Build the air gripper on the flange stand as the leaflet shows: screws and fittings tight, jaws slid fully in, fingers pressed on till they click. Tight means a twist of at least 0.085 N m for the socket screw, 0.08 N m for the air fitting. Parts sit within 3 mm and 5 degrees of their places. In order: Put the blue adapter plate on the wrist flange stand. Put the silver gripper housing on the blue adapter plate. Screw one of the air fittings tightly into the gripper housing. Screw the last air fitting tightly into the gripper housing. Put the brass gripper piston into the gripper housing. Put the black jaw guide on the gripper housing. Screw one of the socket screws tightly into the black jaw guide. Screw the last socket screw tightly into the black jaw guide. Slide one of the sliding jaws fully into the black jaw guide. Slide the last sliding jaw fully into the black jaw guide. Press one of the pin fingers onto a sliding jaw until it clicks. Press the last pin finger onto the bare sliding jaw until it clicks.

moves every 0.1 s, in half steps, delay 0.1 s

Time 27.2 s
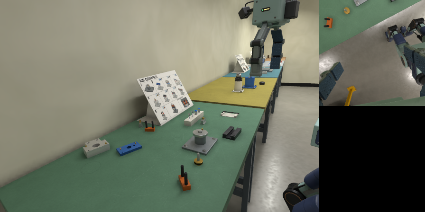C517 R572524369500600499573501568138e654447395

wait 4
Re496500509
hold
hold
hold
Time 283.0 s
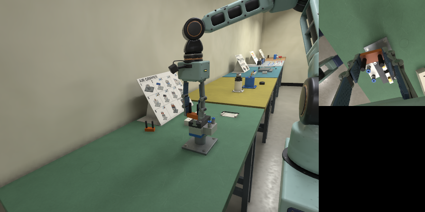C517 R526558402500600499429501570051e613471390

R515512536502484498500e512524521
R506526513502494498500e503516517
R501520504e498506508
R500506500500500500500e500502500
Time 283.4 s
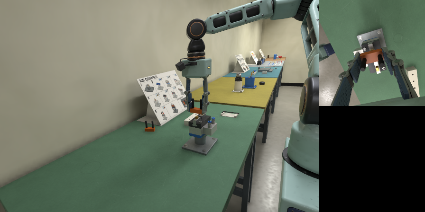C517 R530560411501600500420501560051e616477394

hold
R500500500
hold
hold
R498506500
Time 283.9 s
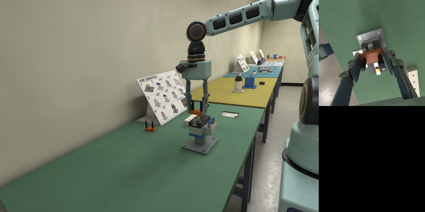C517 R530561411501600500420501560051e616477394

R496512499
R498510502
R500508502
R500508500
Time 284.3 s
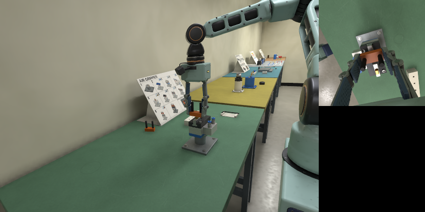C517 R530562411501600500420501560051e616477395

R500508498
hold
hold
hold
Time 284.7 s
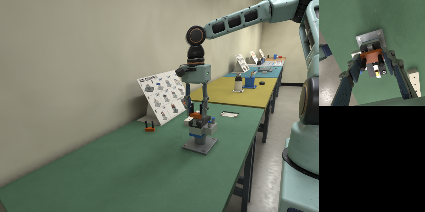C517 R530564411501600500420501560051e616478395

R500508500
R500516500500498500500
R500512500
hold
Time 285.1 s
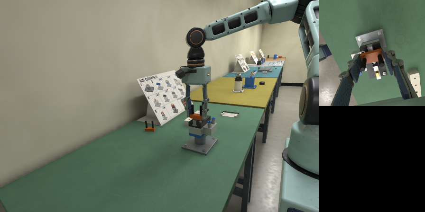C517 R530565411501600500420501559051e615478396

hold
R500502500
R500498500
R500496500
hold
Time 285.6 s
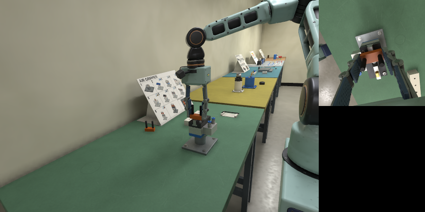C517 R530565411501600500419501559051e615478396

hold
R500498500500500500514
R500498500500500500513
hold
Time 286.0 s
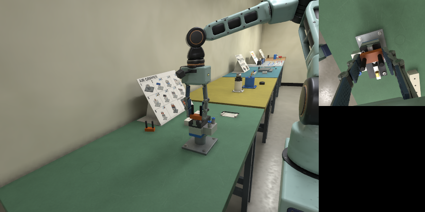C517 R530565411501600500419501559057e616478396

hold
hold
hold
R502478500
R502454500
